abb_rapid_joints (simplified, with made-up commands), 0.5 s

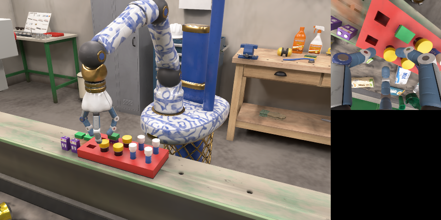R joints -19 27 -14 90 7 65 -99, 540 79 85, -1 0 -100, -23 97 0, 43, tips 0 -30 146, 25 15 146, -26 15 146. Torso joints 496. Base. Camera 1004 664 492, -74 -54 -40, -59 80 2
MoveAbsJ [-19.3,26.5,-13.6,89.5,6.7,65.1,-99.1], v10, fine, tool0;
g_MoveTo 43.3;
Set_thumb [0.0,-30.2,145.9];
Set_index [25.3,14.6,146.1];
Set_middle [-25.8,14.5,146.4];
Set_torso [495.6];
Set_base [0.0,0.0,0.0];

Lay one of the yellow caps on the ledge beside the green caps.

MoveAbsJ [-20.2,26.7,-13.0,90.6,6.8,63.9,-97.9], v30, fine, tool0;
g_MoveTo 41.3;
Set_thumb [0.0,-29.4,145.8];
Set_index [24.3,13.6,146.1];
Set_middle [-23.8,13.5,146.4];
